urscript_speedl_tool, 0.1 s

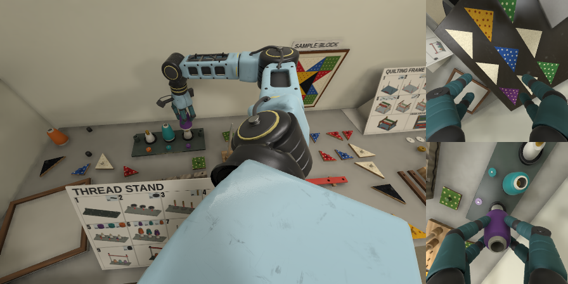R -119 492 510, 0 100 0, -58 0 81, 20, tips 19 -17 130, 19 19 130, -19 19 130, -19 -19 130. L -481 316 -189, 0 100 0, -55 0 -83, 80, tips 18 48 131, 19 -48 131, -19 -49 131, -19 48 131. Base. Head -64 52. Camera 629, 0 79 61, 100 0 0

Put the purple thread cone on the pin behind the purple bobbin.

speedl(in_tool([0.003, 0.005, 0.015, 0.00, 0.00, 0.00]), a=5) # right
rq_move(242) # right
set_thumb([0.000, 0.000, 0.000]) # right
set_index([0.000, 0.000, 0.000]) # right
set_middle([0.000, 0.000, 0.000]) # right
set_ring([0.000, 0.000, 0.000]) # right
speedl(in_tool([0.000, 0.000, 0.000, 0.00, 0.00, 0.00]), a=5) # left
rq_move(70) # left
set_thumb([0.000, 0.000, 0.000]) # left
set_index([0.000, 0.000, 0.000]) # left
set_middle([0.000, 0.000, 0.000]) # left
set_ring([0.000, 0.000, 0.000]) # left
set_base([0.000, 0.000, 0.00])
set_head([0.00, 0.00])
